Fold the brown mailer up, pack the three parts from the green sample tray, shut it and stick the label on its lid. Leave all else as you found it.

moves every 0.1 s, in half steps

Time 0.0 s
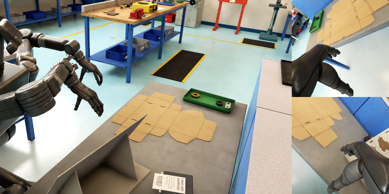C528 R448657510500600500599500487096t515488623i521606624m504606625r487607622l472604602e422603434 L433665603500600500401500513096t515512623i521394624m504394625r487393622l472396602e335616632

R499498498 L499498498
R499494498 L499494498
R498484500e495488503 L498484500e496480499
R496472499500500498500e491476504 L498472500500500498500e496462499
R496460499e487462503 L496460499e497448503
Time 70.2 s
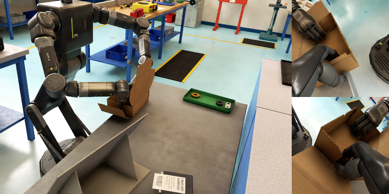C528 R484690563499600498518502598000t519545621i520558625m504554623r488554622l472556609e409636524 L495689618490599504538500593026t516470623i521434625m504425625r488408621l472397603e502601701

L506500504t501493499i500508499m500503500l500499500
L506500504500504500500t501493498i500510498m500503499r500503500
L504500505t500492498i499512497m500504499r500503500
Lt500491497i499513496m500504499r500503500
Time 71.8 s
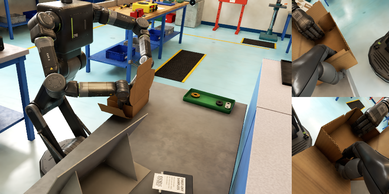C528 R484690563499600498518502598000t519545621i520558625m504554623r488554622l472556609e409636524 L496689619490599504540500592010t516461622i521437626m504436623r488424621l472397603e502601702

Lt501483493i499523491r500504500
Lm500503499r500504500l499500500
hold
Li500523491m500503499r500504499l500498499
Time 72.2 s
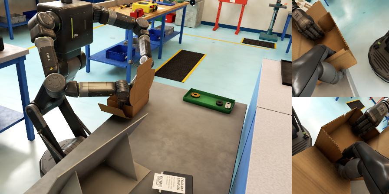C528 R484690563499600498518502598000t519545621i520558625m504554623r488554622l472556609e409636524 L496690620490599504540500592008t515460621i520439625m504437623r488429621l471398604e502601703

hold
R495526498t500512495i500491497m500498499 L502498499502500505500t501487495i501518493m500502499
R495520498t500502499i500498500m500499500 L502496499508500518500t501491497i501516494m500501500r500501500
R495518498t500499500i500501500m500501500r500501500l500501500 L500494500512500532500t500493498i501515495m500500501l500501500
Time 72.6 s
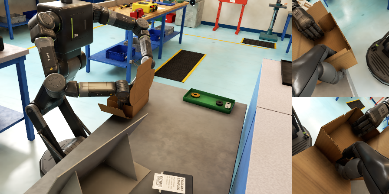C528 R484690563499600498518502598000t520544621i520558625m504554623r488554622l472556609e409636524 L496689620483598507540500592008t516461622i521439626m504437623r488432620l472397603e502602701

Rt500499500i500502500m500502500r500502500l500502500 L496490502513500538500t499495498i499514495
R495516498 L495488502514500540500i499515495l500499500e503516468
Rt499500500 L495490504514498540500t501494498i499516494e503518463
Rr500501500 L495498504513498538500t503493498i499514495l500503502e501520462
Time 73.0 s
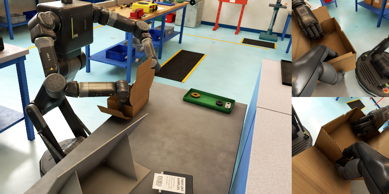C528 R484690563499600498518503598000t519543621i520559624m504556623r488555622l472557609e409636524 L494687620460591514539503592010t512464623i521442625m504437624r488432621l472397603e502605696

Ri500502501 L496510506509498531500t504492498l500499500
L497522508508498523500t505490497i499511496
L498530510507496516500t505488497i500507498l500499500
L498534510l500501501
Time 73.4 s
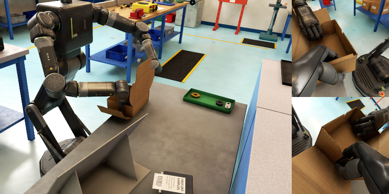C528 R484690563499600497518503598000t519543621i520559624m504556623r488556622l472557609e409636524 L494686619456589515540504592009t513466623i521446624m504437624r488432621l472397603e502607693

Ri501502501 Lt504488496
Ri501503502 Ll501500500
Ll501501501
hold
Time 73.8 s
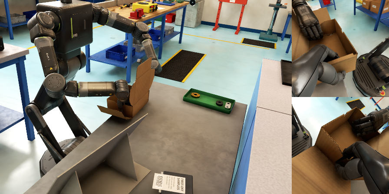C528 R484690563499600497518503598000t519543621i520559625m504556623r488556622l472557609e409636524 L494687619457589515540504591009t514465623i521446625m504437624r488432621l472399604e502607693

hold
Ri500504501 Ll500499499
Rt500500499 Lt503489497l500498499
L494530511t502491498i500504499r500499501l500497499
Ri501504501 L494532511t502492498m500499500l500497499
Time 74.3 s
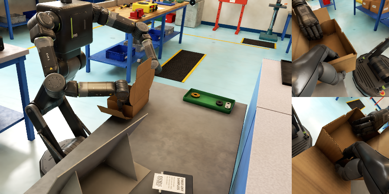C528 R484690563499600497518503598001t519542621i520559624m504556623r488556622l472557609e409636524 L494687619457589515540504591009t514466623i521446625m504437624r488431621l472397603e502607693

L495534513t502493498
Rt501501500i501505502 L495534513r500501500l500501500
Rt497492503i501506502m500504502r500504500l501505500 Lt502493498i499503498l500499499
Rt496494503i501502501m500503502r499500500l501501500 L495532513509494520500i499502499
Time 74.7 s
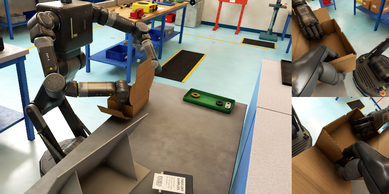C528 R484690563499600498518503598002t519542621i520559624m504558624r488558622l472560609e409636524 L494687619457589515540504591010t514466623i521446624m504436624r488432621l472397603e502607693

Rt497499501i501499500m500501501 Lt501493499
Rt497499501r500498500
R499516498t498498501r501498500l500498500
Rt498497501
R499506498t498495502i500501501r500499500 L497522508506496513500t502484494i500507497m500502499r500502500
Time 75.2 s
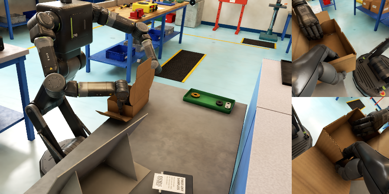C528 R483690563499600497518503598002t517541622i521559624m504558624r488555622l473558609e409636524 L494687619457589515540504592011t514467624i520446625m504436624r488432621l471396602e502607693

R499494498t499495502 L500512500502500504500t504474489i500512495m500505498r500503499l501501501
R501490497t500498501i500501500 L501508497501500502500t504472488i499513494m500505498r500503499
Rt501502499i500499499 Li499514494r500503499
R495470502500502491500t501502499i500500499m500501500r500501500l500501500 L497504499t502476490i498516493
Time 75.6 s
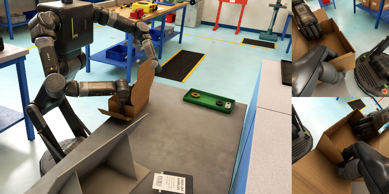C528 R484689563498600497518504598005t517539623i521559624m504558624r487555622l473557609e409635524 L495688619460590515541503591005t516463623i521444625m504441622r488435620l472397603e502607694

R483436506504506480500t501501499i500501500m500502500r500502500l500502500 Li499517493m500501500
R476406506508512479500t500498500i500503500m500503500r500503500l500503500 Lr500501500l500501500
R475398503515516489500t500495500i500505500m500505500r500506500l500506500 Li500518492m500501500
R464406488518518496500t500485502i500511501m500511501r500513500l500511500 L497506499
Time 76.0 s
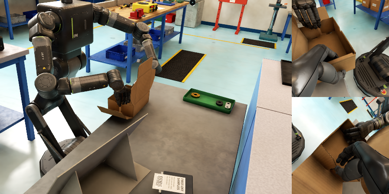C528 R480674564509600501525496597008t516538622i521561624m504561624r487558622l473561609e400633518 L495687619459590515541504591005t515463623i520444625m504442622r488437620l472399603e502607693

R447422465516518497500t499483502i500510501m500511501l500510500e427466454
R433440444514518496500t499487502r500509500l500510500 Lt503475489m500501500r500501500l501516506
R430452433511516495500i500503500r500506500l500507500
R432468423514518496500t499498500
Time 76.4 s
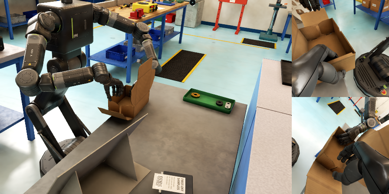C528 R469661555513599509536486592034t516522624i521571625m504572625r487571622l472573609e383626509 L494687619459590515541504591004t515463623i519444625m504442622r488437620l472410608e502607693

R437482414514518496500
R446506408516520497500 Li500518492r500501500l500502501
R458528407516522497500
R471552412518522496500
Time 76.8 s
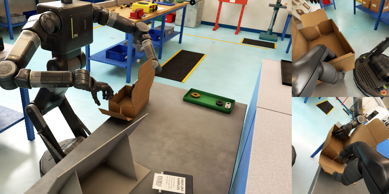C528 R458660538518597518548476585035t515522624i521572625m504572625r487573622l472575609e365617506 L494687619458590515541504591004t514463623i516444625m504443622r488438620l472415610e502607693

R485570423518522496500
R501586443518522496500
R513594461516522497500
R515574480513518499500
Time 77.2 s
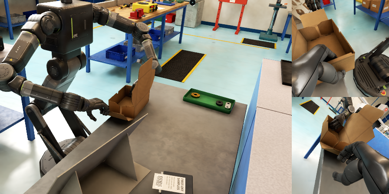C528 R457676526524593527558464573035t515521624i521572625m504572625r487573622l472575609e362624510 L494687619458590515541504591004t514463623i516444625m504443622r488438620l472415610e502607693

R510538493 Lt503476489i503519492r500501500l501499500
hold
hold
Li496517493r500501500l500499500
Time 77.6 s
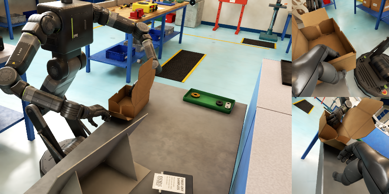C528 R459681525525592529562462569035t515521624i521572625m504572625r487573622l472575609e363627512 L495687618459590515540504591005t517464623i526445625m504443622r488439620l473414610e502607693

hold
R498498501
R496496502 Lr500501500l500499500
hold
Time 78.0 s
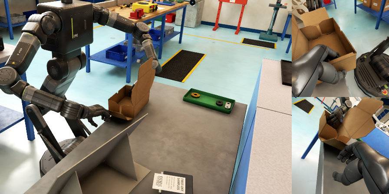C528 R458681525525593528561462569035t515521624i521572625m504572625r487573622l472575609e363627512 L495688618460590514540503591005t517464623i525445625m504443622r488440620l472413610e502607693

hold
Lr500501500l500499500
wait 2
R518494510497488499500t500496500i500504500m500504500r500504500l500504500
R533486520497478499500t500490500i500510500m500510500r500509500l500507500 Lt501475489i494517492r500501500
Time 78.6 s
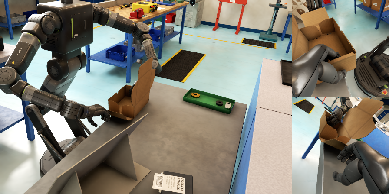C528 R459680525524593529560462571036t515521624i521572625m504573625r487574622l472576609e364627512 L495688618460590514540503591005t517464623i525445625m504443622r488441620l473413610e502607693

R541462537498476501500t500488500i500512500m500512500r500511500l501509500
R535440552499478503500t500491500
R533430564490480507500l500504500 Lt504476489i502519491r500501500
R535436572483480510500l499503500
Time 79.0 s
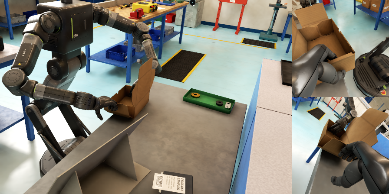C528 R466671534518594529548466580059t515510624i521584625m504584625r487584622l473585609e373627511 L494687619458590515541504591004t514463623i518444625m504443622r488442620l472413610e502607693

R538450575486480508500e559490491
R539460581491480504500l500501500 Lt501475489i496518492r500501500
R540468589487484506500
R542472597482488508500
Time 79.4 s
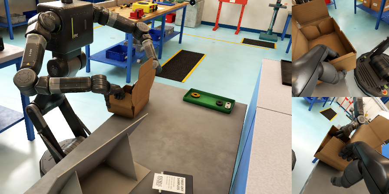C528 R473663549510597522539476589060t515509624i521584625m504584625r487584622l472587609e386627510 L495688618459590515540504591005t517463623i523445625m504443622r488443620l472413610e502607693

R539488592485494507500
R533510584m499501500
R525534565
R519552553497500499500
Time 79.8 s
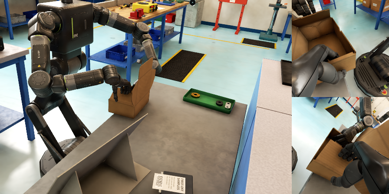C528 R480664565506599516537483591059t515509624i521583625m504584625r487584622l472587609e397630515 L495688619459590515541504591004t516463623i522444626m504443622r488443620l472413610e502607693

R513572538485500505500
R508582527474500510500t500504500i500497500m501498500r500497500l500498500
R501564513478500510500t500509500i500493500m501494500r500492500l500492500
R495540502490500507500t500502500i500497500m500497500r500494500l500493500
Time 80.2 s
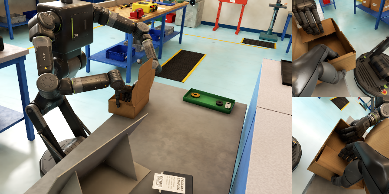C528 R482678570501600504538496593056t515510624i521581625m504582625r487582622l473584610e403634520 L495688619459590515541503591004t516463623i522444626m504443622r488443620l472413610e502607693

R489522496498500505500t501513499i500496500m500498500r500496500
R487520495500500504500t501508500i500499500
R489520494498500505500t501505500m500501500
R488522497t501506500i500496500m500496500r500496500l500497500
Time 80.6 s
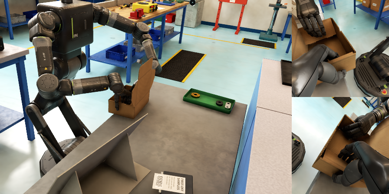C528 R480683569498600502538499593048t515517624i521579625m504581625r487578622l473579609e402635520 L495688619459590515541503591004t516463623i522444626m504443622r488443620l472413610e502607693

R489520496500498504500i500495500m500495500r500495500l500496500
R489520494500500504500i500494500m500496500r500498500l500496500
R489516496500502504500t500504500i500495500m500497500r500498499l500496500
R488512499500502504500t500505499m500497500l500496500 Lt502476490i497519491r500501500
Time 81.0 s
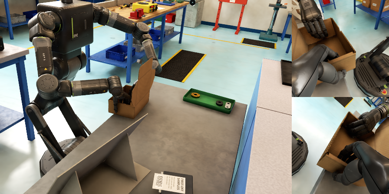C528 R478686568495600502538500593039t516521624i521574625m504576625r487575622l472575609e401636521 L495688619459590515541503591004t516463623i522444626m504443622r488443620l472413610e502607693

R490510498501502506500i500497500m500497500r500499500
R490510498501502506500t500504500i500496500m500497500l500497500
R490510498502504504500t500503500m500497500
R491508500502504504500t500503500i500496500m500497500r500499500l500498500 Lt499474488r500501500
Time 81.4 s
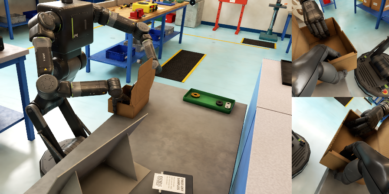C528 R476689568492600503540500592031t516526624i521571625m504573625r487574622l472571609e400636521 L495688618460590514541503591005t519465624i528446625m504443622r488444620l473413610e502607693

R492504497t500505499i500495499m500496500l500497500
R496502495501498502500t500506499i500494499r500499500
R495502494500496500500t500507499i500493499m500495500r500498500
R497502493498496501500m500495499l500498500 Lt500474488r500501500
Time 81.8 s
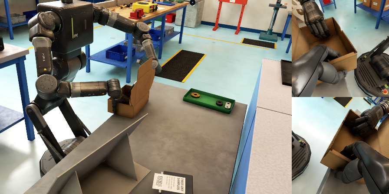C528 R476689568491599505539499592027t516529623i521571625m504572625r487573622l472569609e400636521 L495688618460591514541503591005t519465624i528446625m504443622r488445620l473413610e502607693

R496500491498496501500t500507498i500492498
R496500491t500507498i500492498m501495498r500498500
Rt500508497i500491498m501494498 Lt501474489i491519491r500501500
Rt500509497i500490498r500497499
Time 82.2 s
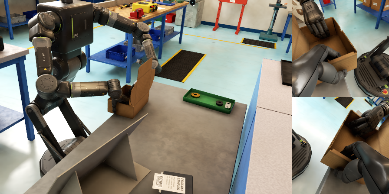C528 R476689567491599504538499593025t516531623i521571625m504571625r487572622l472568610e400636521 L495688618460590515541503591005t519464623i527446625m504443622r488445621l473413610e502607693

Rt500510497i500489498
Rt500511497m500493499 Li496520490r500503499
Rt501512496i500489497m500493498
Rt501513496i500488497
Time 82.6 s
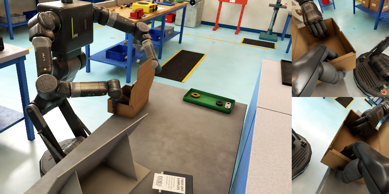C528 R476689567491599504538499593024t516531623i521570625m504571625r487571621l472568610e400636521 L494687619459590515542503591004t516463623i520445625m504443622r488445621l472413610e502607693

Rt501514496
R496500495t501515495i500487497m501493498
R495500494t501516495l501499500
R492500493t501516494i500486497m500492498r501497500
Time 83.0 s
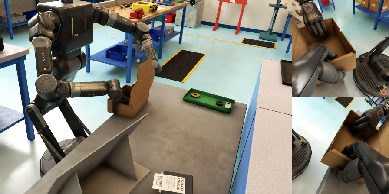C528 R475689567491599504538500593022t516533623i521569625m504570625r487570621l472567610e400636521 L494687619459590515542504591004t516463623i519445625m504443622r488445621l472413610e502607693

R492500493t501518494i499484496m500490498l501497499
R492500493t501518493i499483495m500490497r500497500l500497499
R492500493t501519493i499483495m501490497r500497499l500498500 Lt502476489i500519491
R492500493t502519492i500483495m501491497r500497499
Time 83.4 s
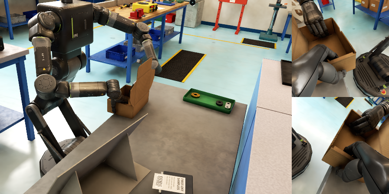C528 R474689566491599504538500593012t516538622i520565624m504565624r488567621l473565609e399636520 L494687619459590516542503591005t516464623i520445625m504443622r488445621l472413610e502607693

Rt502518493m500492498
Ri500488496l500499500
Ri500486496m500495499r500499500l500498500
Rt502515494m500494499
Ri499485495m501493498 Li494519490
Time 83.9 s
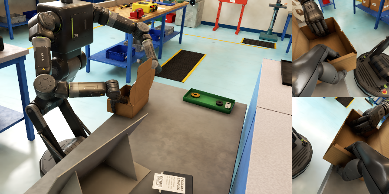C528 R474689565491599504538500593004t516542621i521561624m504561624r488565620l473563609e399636520 L495688618460590515541503591005t517464624i525446625m504443622r488446621l472413610e502607693

Rt501516493i499484494r500499500l500498500
Rt501517493m500492497
R498498501503500507500t501513495i500487496m500493498
R496496500509500520500t501510497i499489497m500494498l500499500
R496494500515500533500t501508497r500500501
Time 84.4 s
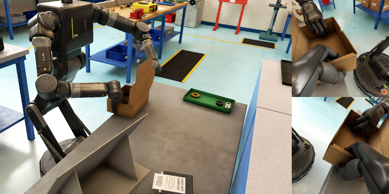C528 R473689566483598508538499592004t516541622i521561625m504561624r488564620l473561609e400636520 L495688619460590515542503591005t517465624i524446625m504443622r488446621l472413610e502607693

R494490501517500538500t500507498i499490497m500495498
R494490501519500537500t500505498l500499500
R491492500519502537500i500491497m500496499
R493500499517502534500t503508497i500491497m501495498r500499500
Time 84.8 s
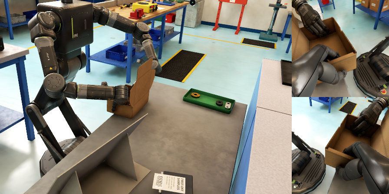C528 R472687567462590519539497592005t513539623i520559625m504560624r488564621l473560609e408635523 L494687618459590516542503591005t517464623i524446625m504443622r488446621l472413610e503607693

R493510499512502527500m501496499l500499500
R492522497t504509497i500493498
R492530497506502517500t504511497m500498500r500499500 Lt500475489i495520490r501503499
R492530497l500499500
